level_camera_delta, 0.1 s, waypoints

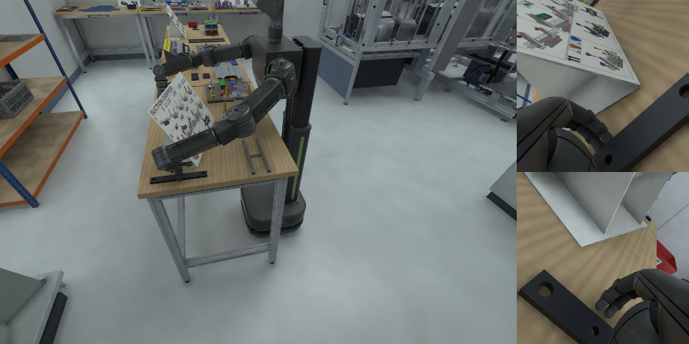R -518 697 1314, 0 100 0, 22 0 -98, 45, tips 13 10 104, 20 68 105, 5 68 105, -8 34 56, -18 33 50. L -318 702 738, 0 100 0, 21 0 -98, 30, tips 13 -17 105, 20 -59 106, 5 -59 105, -8 -34 55, -18 -33 50. Base. Camera 1595, 1 67 74, 100 -2 0

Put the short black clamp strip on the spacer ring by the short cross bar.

R500500501500499500500t500500500i500500500m500500500r500499499l500500500 L500500500500500500485t500497500i500501500m500501500r500501501l499500500 B500499500
